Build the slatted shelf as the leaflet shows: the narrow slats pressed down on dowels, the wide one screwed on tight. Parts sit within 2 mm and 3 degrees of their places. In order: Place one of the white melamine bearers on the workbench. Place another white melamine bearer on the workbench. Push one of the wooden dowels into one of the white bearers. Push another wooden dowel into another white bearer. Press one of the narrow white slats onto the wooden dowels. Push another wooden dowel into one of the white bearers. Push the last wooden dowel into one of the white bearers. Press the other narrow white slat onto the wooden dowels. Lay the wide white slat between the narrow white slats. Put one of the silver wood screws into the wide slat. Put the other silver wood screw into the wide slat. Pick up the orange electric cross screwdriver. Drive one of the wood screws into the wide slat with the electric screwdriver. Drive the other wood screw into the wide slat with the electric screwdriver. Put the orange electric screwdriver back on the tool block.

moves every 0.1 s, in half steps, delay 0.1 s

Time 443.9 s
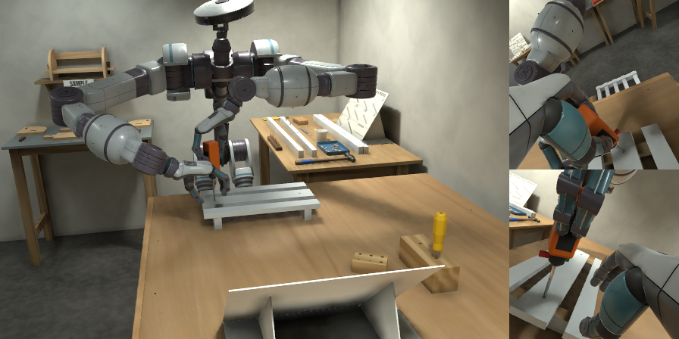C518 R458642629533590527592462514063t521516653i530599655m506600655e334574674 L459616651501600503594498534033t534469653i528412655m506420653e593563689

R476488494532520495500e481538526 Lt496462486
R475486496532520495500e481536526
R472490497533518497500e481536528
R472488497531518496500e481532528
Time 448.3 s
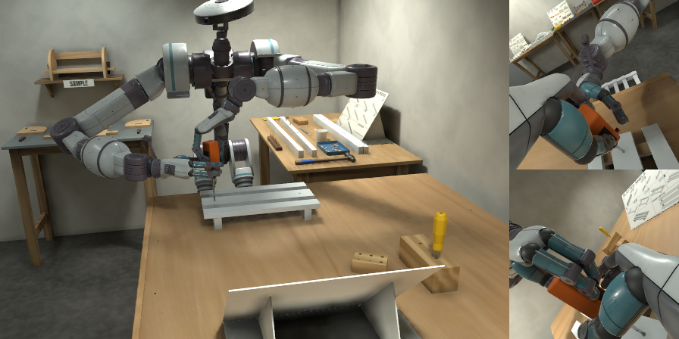C518 R457624652583512554555500416076t521510653i530606655m506606655e314612720 L459616651501600503594498534031t539469652i528412655m506422652e593563689

Rt500506500i500495500m500495500
Rt500505500i500495500m500495500
Ri500495500m500495500
Rt500503500i500495500m500495500
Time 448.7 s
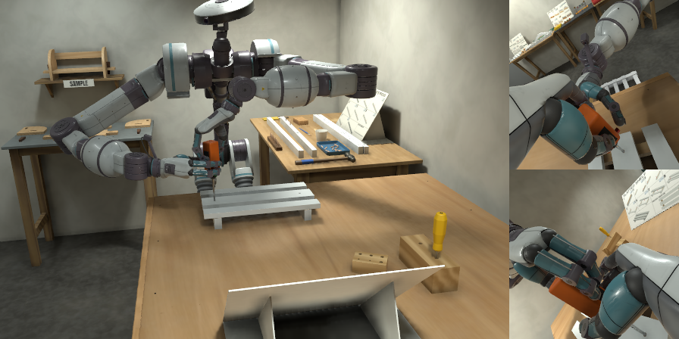C518 R457624652583512554555500416062t521517653i530600655m506600655e313612720 L459616651501600503594498534031t539469652i528412655m506422652e593563689

Rt500503500i500495500m500495500
Rt500504500i500495500m500495500
Rt500504500i500494500m500495500
Rt500504500i500494500m500495500
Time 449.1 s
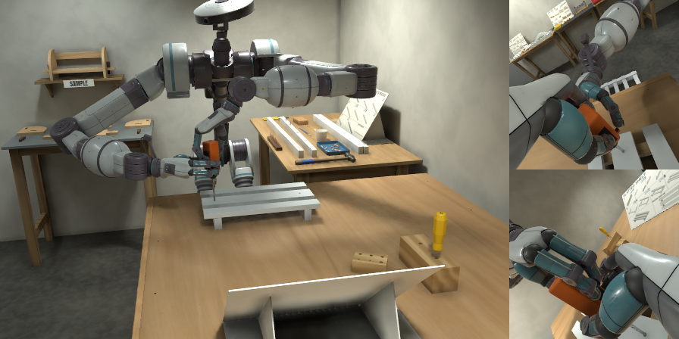C518 R457624652583512554555500416052t521521653i530594655m506593655e313612720 L459616651501600503594498534031t539469652i528412655m506422652e593563689

Rt500504500i500494500m500495500
Rt500504500i500494500m500495500
Rt500504500i500494500m500498500
Rt500504500i500499500m500500499 Lm500509496
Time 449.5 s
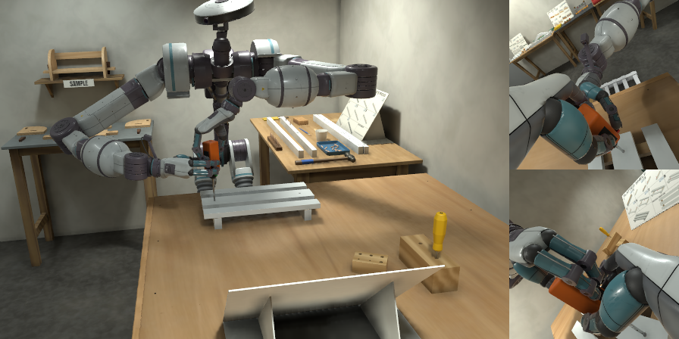C518 R457624652583512554555500416042t521525653i530587655m506588655e313612720 L459616651501600503594498534031t539469652i528412655m506422652e593563689

Rt500501500i500498500m500499500
Rt501515497i500488497m500493498
Rt503530492i499478494m500488497
Rt504541486i499471490m500485495
R498502499
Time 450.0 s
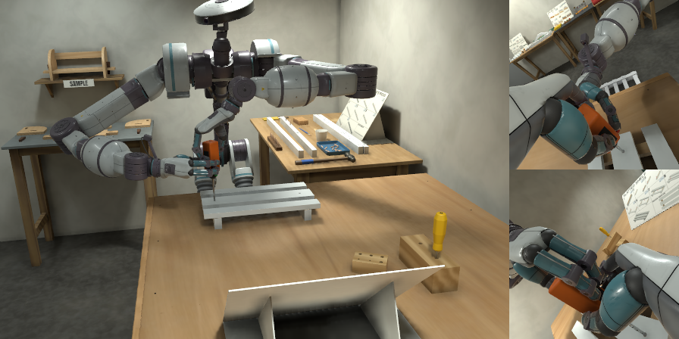C518 R458624652583512554555500416038t521528653i530585655m506587654e313612720 L459616651501600503594498534031t539469652i528412655m506422652e593563689

R498504499t504541486i500471490m501484495 L501512498
hold
Rt504540486
R499504497 L503514499
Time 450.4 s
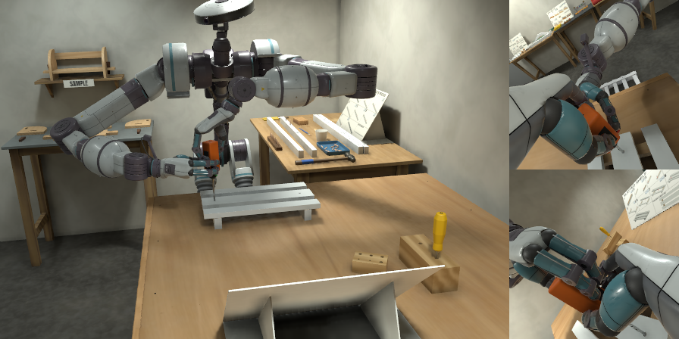C518 R457624652583512555555500417037t522529653i531585655m506587655e314612720 L459616652501600503594498534031t539469652i528412655m506422652e592563689

R499506497
R499506497
R497508496
L503516499
hold
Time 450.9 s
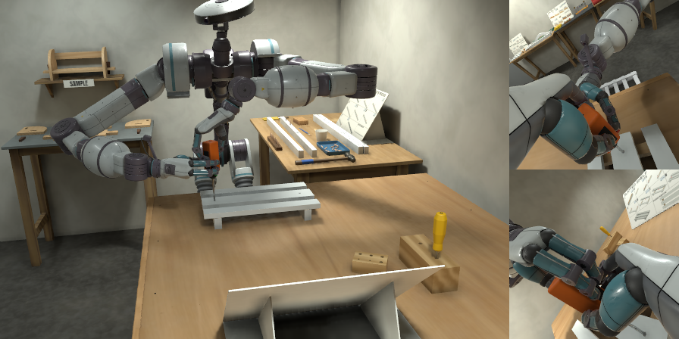C518 R457624652583512555556499417037t522529653i532585655m507587655e314612720 L459616652501600503594498534031t539468652i528412655m506422652e592563689

Lt492463487
hold
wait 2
R497510496
hold
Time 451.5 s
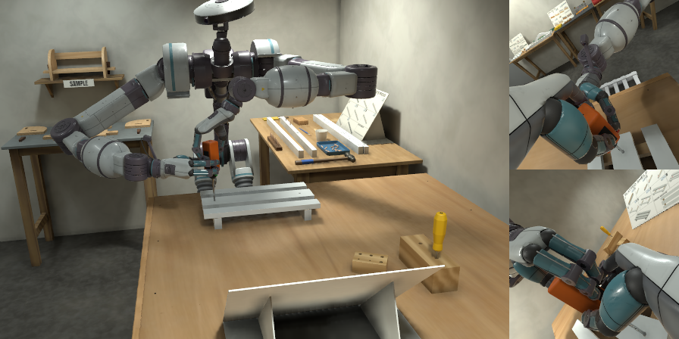C518 R457624652582512555556499417037t522529653i532585655m507587655e314613719 L459617652501600503594498534031t539468652i528412655m506422652e593563689

L504516497
R499512497 L504518497
R497514496
R497514496 Lt488462487m501506498
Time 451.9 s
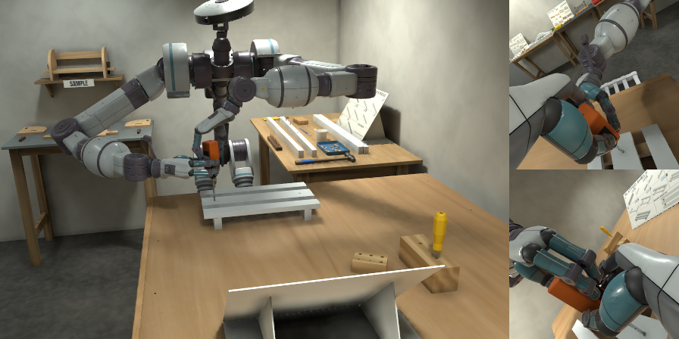C518 R457624652582512555556499417037t523529653i532585655m507587655e314613720 L459617652500600503594498534031t540468652i528412655m506422652e593563689

R497514496 L504520497
hold
hold
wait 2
R497506496 L503510495
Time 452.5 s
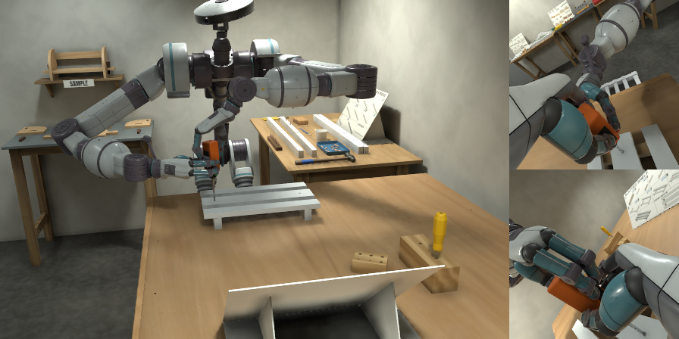C518 R457624652582512555556499417037t523529653i532585655m507587655e314613720 L459617652500600503594499535031t539468652i528412655m506422652e593563689

R497498496 L503502495
R497492496 L502494496
R499488497 L501488498
R500482500 L500482500
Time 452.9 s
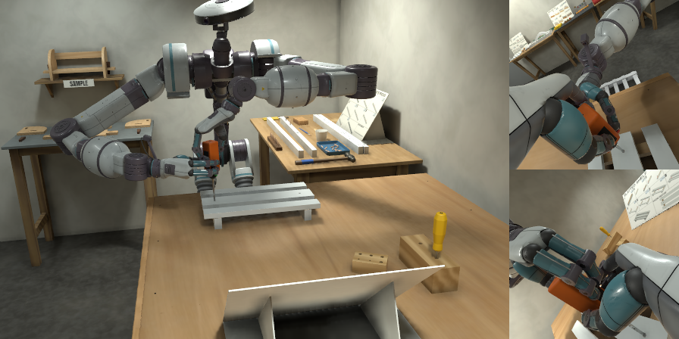C518 R457624652583512555555500417036t522529653i531585655m506586655e314612720 L459616651501600504594498534032t537468652i528412655m506420653e593563689

R501480503 L504480502
R513480505500496500500 L519482503500498500500
R531484505500492500500 L537486504500496500500e529488527
R551486507500490500500 L554488506500492500500t492463486m500510496
